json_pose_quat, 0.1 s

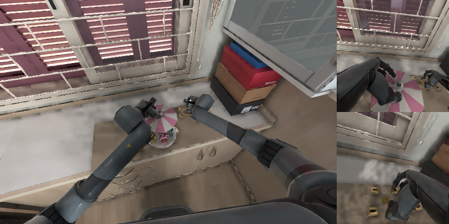R 684 -201 61, 10 29 -95, 95 -31 1, 18, tips 18 22 108, 26 70 109, 6 44 75, -13 40 67. L 532 3 232, 20 -61 -77, -89 -44 12, 27, tips 17 -16 124, 26 -76 125, 6 -44 75, -13 -41 67. Base. Camera 126 -9 730, 63 -7 -78, -12 -99 0
{"right": {"position": [0.684, -0.201, 0.061], "rotation": [0.090, -0.800, -0.579, -0.130], "gripper": 0.018, "thumb": [0.018, 0.022, 0.108], "index": [0.026, 0.070, 0.109], "middle": [0.006, 0.044, 0.075], "ring": [-0.013, 0.040, 0.067]}, "left": {"position": [0.532, 0.003, 0.232], "rotation": [0.223, 0.809, -0.480, 0.255], "gripper": 0.027, "thumb": [0.017, -0.016, 0.124], "index": [0.026, -0.076, 0.125], "middle": [0.006, -0.044, 0.075], "ring": [-0.013, -0.041, 0.067]}, "base": [0.000, 0.000, 0.000]}

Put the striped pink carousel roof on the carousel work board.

{"right": {"position": [0.667, -0.207, 0.086], "rotation": [0.095, -0.815, -0.555, -0.139]}, "left": {"position": [0.534, -0.004, 0.224], "rotation": [0.223, 0.809, -0.479, 0.256], "gripper": 0.022, "thumb": [0.017, -0.020, 0.124], "index": [0.026, -0.072, 0.125]}}
